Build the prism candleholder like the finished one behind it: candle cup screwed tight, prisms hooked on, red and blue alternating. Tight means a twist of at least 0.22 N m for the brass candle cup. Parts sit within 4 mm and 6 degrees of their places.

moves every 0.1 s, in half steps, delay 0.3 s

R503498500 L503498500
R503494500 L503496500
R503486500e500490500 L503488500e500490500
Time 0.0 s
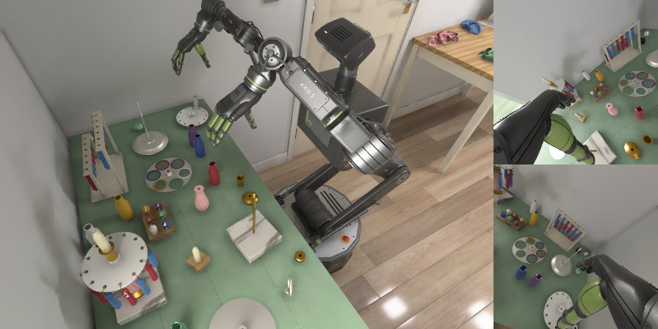C547 R449638508500600500408500461096t515488623i521606624m504606625r487607622l472604602e499635571 L489626401501600501592499539096t515512623i521394624m504394625r487393622l472396602e566614370

R504476498e500478500 L504476498e501478498
R504466498e500466500 L504466498e501466498
R503458500e500460500 L504458498e500460500
R503448500e500456497 L503450500e499456502
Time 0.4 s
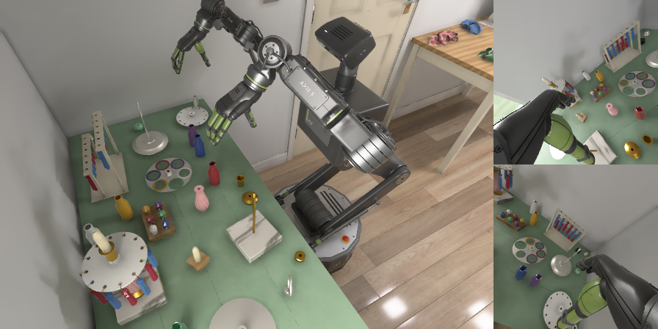C547 R449636508500600499408500461096t515488623i521606624m504606625r487607622l472604602e498634571 L489624401501600501592499539096t515512623i521394624m504394625r487393622l472396602e566613370

R503444500e499452494 L503444500e499454504
R503450500e500456497 L503450500e500456503
R504458498e500460500 L503458500e500460500
R504458498e500460500 L503458500e500460500
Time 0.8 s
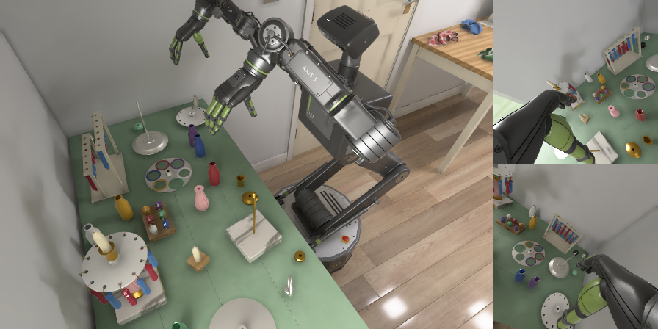C547 R449626508500600499408500461096t515488623i521606624m504606625r487607622l472604602e498626571 L489615401501600501592499539096t515512623i521394624m504394625r487393622l472396602e566605371

R503460500e502460501 L503460500e501462498
R503458500e500460500 L503460500e500462500
R503458500e500462500 L504460498e501462498
R503460500e500462500 L504462498e501462498
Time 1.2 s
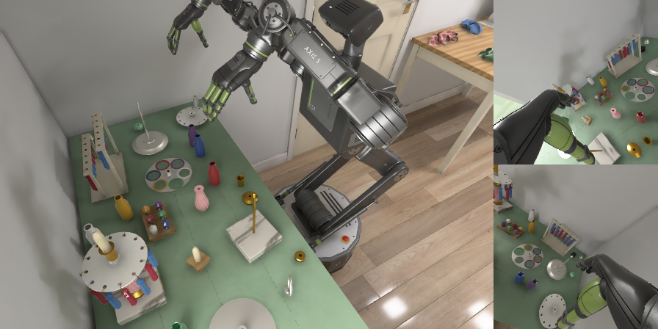C547 R449617508500600499408500461096t515488623i521606624m504606625r487607622l472604602e498616570 L489605401501600501592499539096t515512623i521394624m504394625r487393622l472396602e566595371

R503458500e500462500 L504458498e500462500
R504460498e500462500 L503458500e498462499
R504458498e500460500 L503460500e498460499
R503458500e500460500 L503460500e501460498
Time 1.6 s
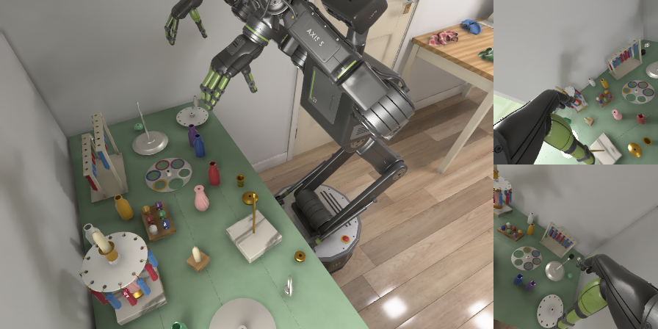C547 R449608508500600499408500461096t515488623i521606624m504606625r487607622l472604602e498608570 L489597401501600501592499539096t515512623i521394624m504394625r487393622l472396602e566587371

R503456500e500460500 L504456498e500458500
R503456500e500458500 L506456499e500458500
R504456498e500458500 L504458501e500460500
R504458498e500460500 L503460500e498462499
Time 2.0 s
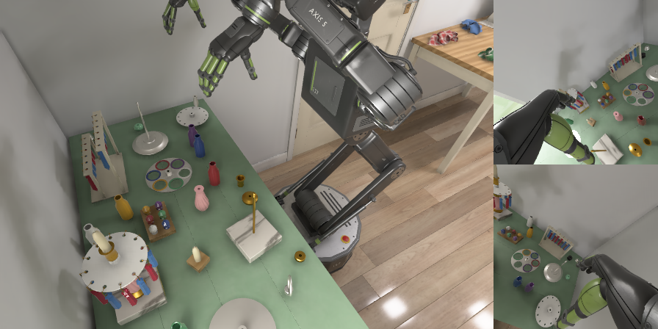C547 R449600508500600499408500461096t515488623i521606624m504606625r487607622l472604602e498599571 L489588401501600501592499539096t515512623i521394624m504394625r487393622l472396602e566578371

R504458498e500460500 L503458500e498460499
R503462500e500462503 L503462500e500460497
R503470500e501468506 L504472498e502466494
R504482501e500482503 L504484498e501482496
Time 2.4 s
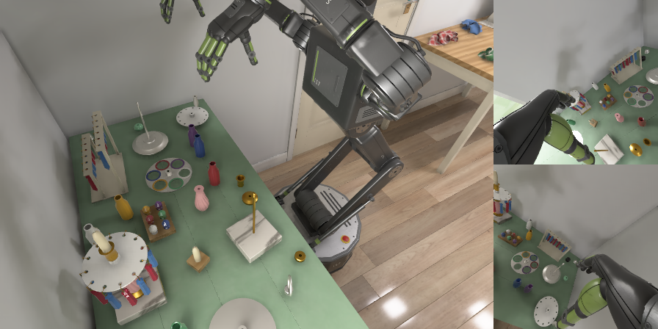C547 R449591508500600499408500461096t515488623i521606624m504606625r487607622l472604602e498590571 L489579401501600501592499539096t515512623i521394624m504394625r487393622l472396602e566569371

hold
hold
hold
hold
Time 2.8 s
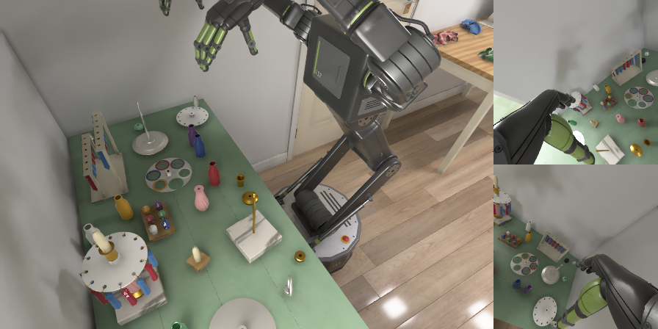C547 R449586508500600500408500461096t515488623i521606624m504606625r487607622l472604602e499583571 L489574401501600501592499539096t515512623i521394624m504394625r487393622l472396602e566562370

hold
L510516497501500498500
L517540497502500494500
L522558496501498491500
L530570497503498490500
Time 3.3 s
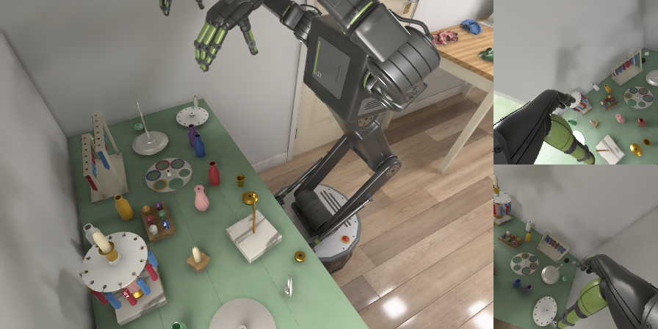C547 R449586508500600499408500461096t515488623i521606624m504606625r487607622l472604602e499583571 L490574401501600501592499539096t515512623i521394624m504394625r487393622l472396602e566562370

L536584498503500485500e515530469
L541590497503500485500
L546592498503498485500
L547594499504498483500
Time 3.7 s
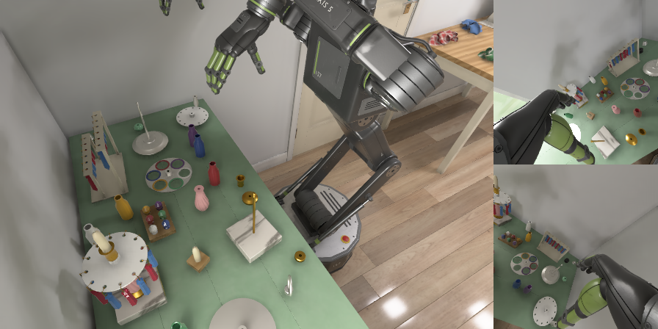C547 R449586508500600499408500461096t515488623i521606624m504606625r487607622l472604602e499583571 L495589401508600502591492540096t515512623i521394624m504394625r487393622l472396602e568567365

L549592500504498483500
L550592502504498483500e516536477
L552590503503498482500e517532480
L555590502503498482500e516534482
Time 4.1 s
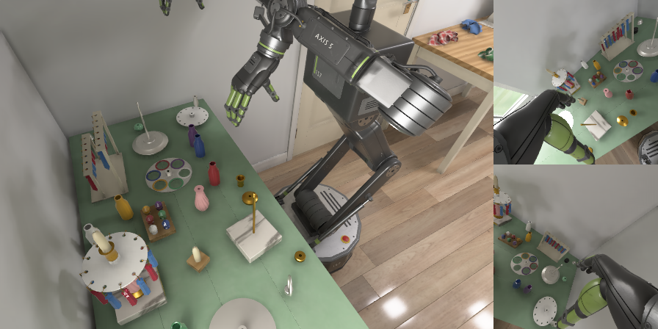C547 R449586508500600499408500461096t515488623i521606624m504606625r487607622l472604602e499583571 L505610401520598505589480540096t515512623i521394624m504394625r487393622l472396602e571575358

L555588502504496483500e516536482
L555586502504496483500e516536482
L558586502504498483500e514538483
L559586503504498483500e516538484
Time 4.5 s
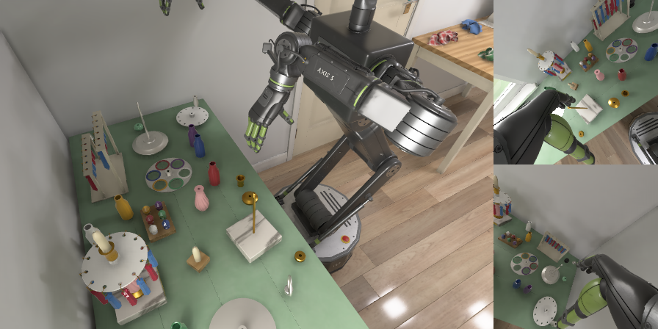C547 R449586508500600499408500461096t515488623i521606624m504606625r487607622l472604602e499583571 L517630402533594508585467541096t515512623i521394624m504394625r487393622l472396602e575583353

L561586504503498485500
R503498500 L561586504503498485500
L563586505504496483500
L563584505503496485500
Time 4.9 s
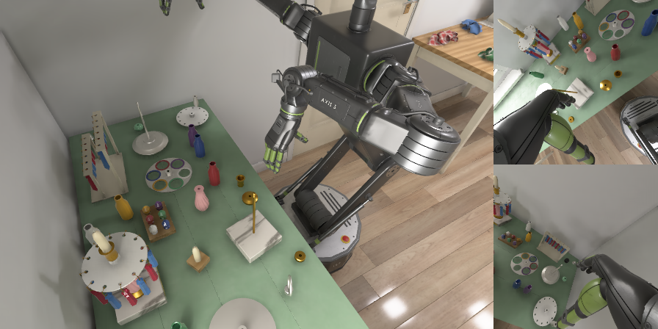C547 R449586508500600500408500461096t515488623i521606624m504606625r487607622l472604602e499583571 L530649402544589511579456542096t515512623i521394624m504394625r487393622l472396602e579591349

L564584504503498485500
L565584505505498486500e515536496
L564582506504496488500e515538496
Re498502499 L564582506502496487500e515542496
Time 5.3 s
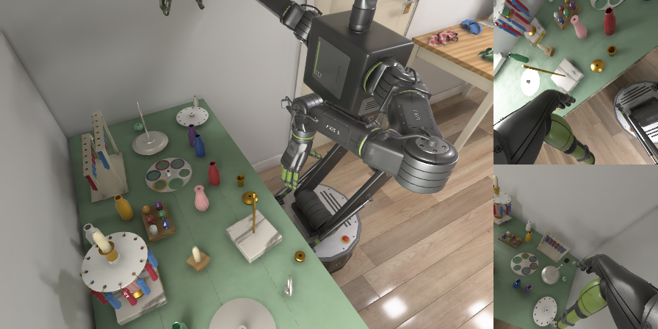C547 R449586508500600500408500461096t515488623i521606624m504606625r487607622l472604602e499583571 L544668404554583515572446542096t515512623i521394624m504394625r487393622l472396602e582601347

L567584506502496487500e514544498
L567582506504498488500
L566580508504498488500
L567582506504496488500
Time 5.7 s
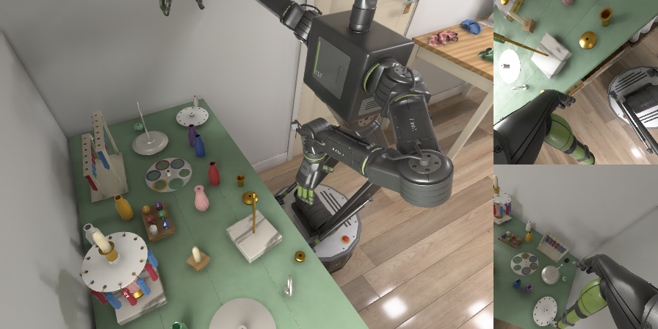C547 R449586508500600500408500461096t515488623i521606624m504606625r487607622l472604602e498583571 L558687405562576518565437543096t515512623i521394624m504394625r487393622l472396602e586610346

L567582506503496490500
L569582507501498491500e520552507
L566582508501498491500e519552508
L564580506503498492500e522550511
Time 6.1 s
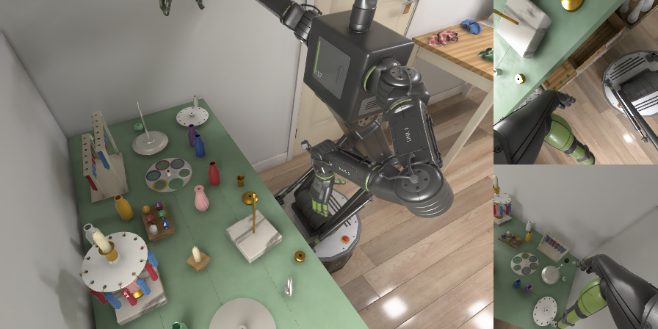C547 R449586508500600500408500461096t515488623i521606624m504606625r487607622l472604602e498583571 L573705406569569522557430542096t515512623i521394624m504394625r487393622l472396602e589620346

L557572506502498494500e523548512
L548562505501498496500
L538550505
L528536503
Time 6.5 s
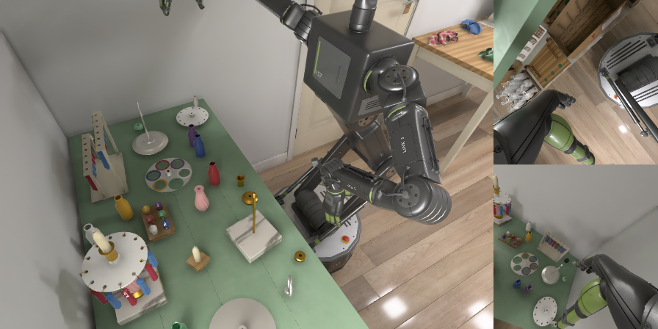C547 R449586508500600500408500461096t515488623i521606624m504606625r487607622l472604602e498583571 L587723408573564524552425541096t515512623i521394624m504394625r487393622l472396602e593631347

L516520502500500500500
hold
hold
hold
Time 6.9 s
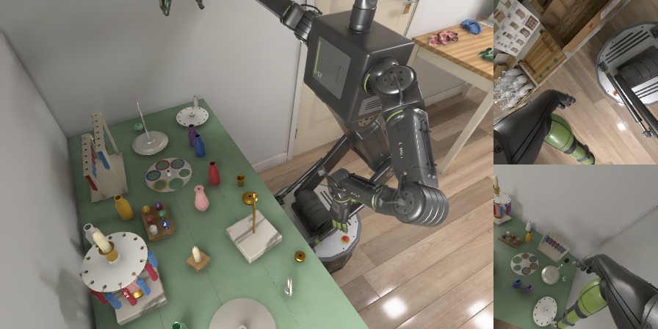C547 R449585508500600500408500461096t515488623i521606624m504606625r487607622l472604602e498583571 L595733409574562525550424542096t515512623i521394624m504394625r487393622l472396602e596638349

hold
hold
L502496501
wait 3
Le509504501
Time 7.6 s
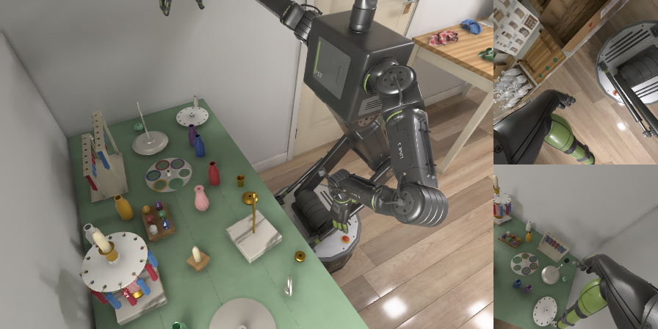C547 R449586508500600500408500461096t515488623i521606624m504606625r487607622l472604602e498583571 L595733409574562525550424541096t515512623i521394624m504394625r487393622l472396602e596638350

Le529512504
Le544518507
Le547518509
Le546518511
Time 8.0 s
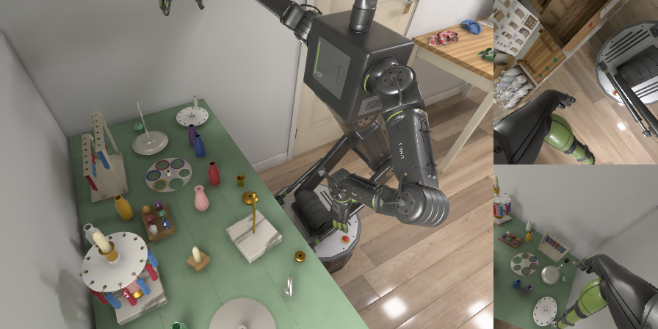C547 R449586508500600500408500461096t515488623i521606624m504606625r487607622l472604602e498583571 L595733409574562525550424541096t515512623i521394624m504394625r487393622l472396602e597638350

L501500498e543518511
Le540518513
L503498500e538518515
L503498500e537518517
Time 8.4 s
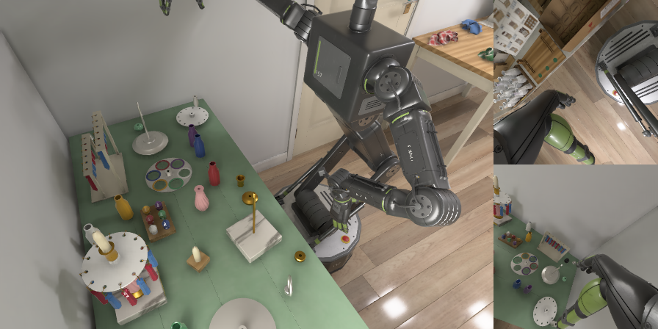C547 R449585508500600500408500461096t515488623i521606624m504606625r487607622l472604602e498583571 L595733409574562525550424541096t515512623i521394624m504394625r487393622l472396602e606642352

Le536520518
L502498501500498500500e537520521
Le535520523
L500500500500500500500e536520526
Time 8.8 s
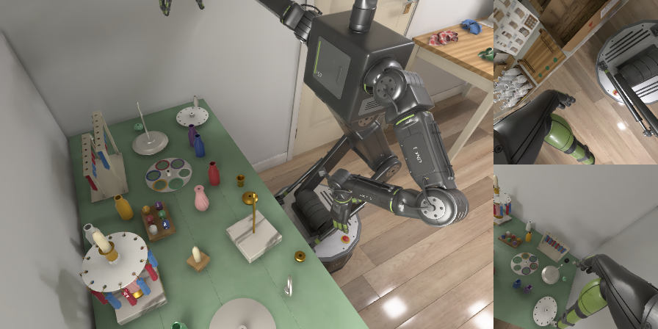C547 R449586508500600500408500461096t515488623i521606624m504606625r487607622l472604602e498583571 L595733409574562525550424541096t515512623i521394624m504394625r487393622l472396602e615646355

L500500500e536524528
Le538524532
Le539524535
Le538526540
